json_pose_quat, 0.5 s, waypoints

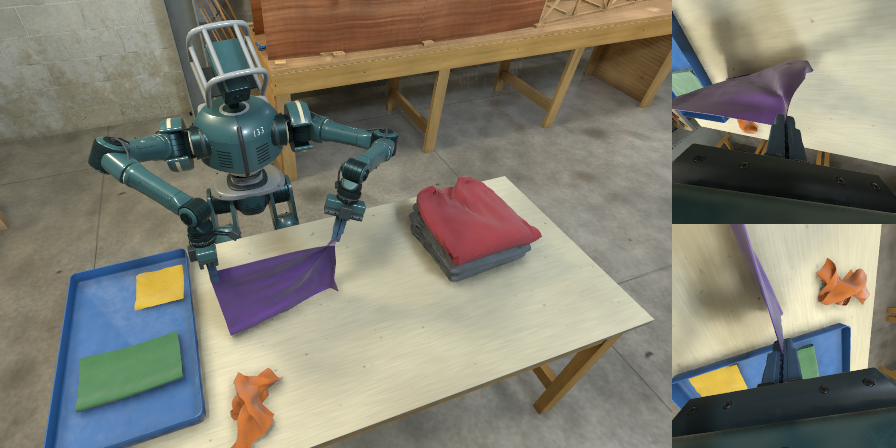R 562 -151 1044, 24 1 -97, 97 5 24, 2. L 530 211 1070, 24 -33 -91, 31 92 -25, 2. Base. Camera 1326 -28 1938, -68 20 -70, 29 96 0
{"right": {"position": [0.562, -0.151, 1.044], "rotation": [0.085, 0.685, 0.718, 0.089], "gripper": 0.002}, "left": {"position": [0.530, 0.211, 1.070], "rotation": [0.148, 0.136, 0.968, -0.152], "gripper": 0.002}, "base": [0.000, 0.000, 0.000]}

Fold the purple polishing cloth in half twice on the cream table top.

{"right": {"position": [0.520, -0.149, 1.014], "rotation": [0.081, 0.685, 0.719, 0.088], "gripper": 0.000}, "left": {"position": [0.489, 0.212, 1.040], "rotation": [0.147, 0.130, 0.969, -0.150], "gripper": 0.000}}
